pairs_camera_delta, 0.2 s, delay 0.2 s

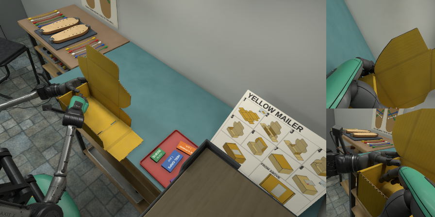R -426 0 981, -53 27 81, 22 -88 43, 92, tips 16 -8 123, 21 92 127, 4 106 125, -12 106 122, -28 104 102. L -369 -106 1007, 86 24 -46, -51 56 -66, 86, tips 19 3 124, 21 -99 126, 4 -98 125, -12 -99 122, -28 -101 104. Base. Camera 826, 10 -64 -76

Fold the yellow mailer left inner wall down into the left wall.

R: position x=-3 y=+0 z=+3 rotation rx=-1.2 ry=+0.3 rz=+0.2 grip=+4 thumb thumb_x=-1 thumb_y=+0 thumb_z=+0 index index_x=+8 index_y=+13 index_z=-3 middle middle_x=+0 middle_y=+0 middle_z=+0 ring ring_x=+0 ring_y=-1 ring_z=+0 little little_x=+0 little_y=+0 little_z=+0 | L: position x=+2 y=+11 z=+6 rotation rx=+0.4 ry=+1.0 rz=-1.2 grip=+1 thumb thumb_x=-17 thumb_y=+1 thumb_z=-1 index index_x=+0 index_y=+0 index_z=+0 middle middle_x=+0 middle_y=+1 middle_z=+0 ring ring_x=+0 ring_y=+0 ring_z=+0 little little_x=-1 little_y=+1 little_z=-1 | base forward=+0 left=+0 turn_left=+0.0
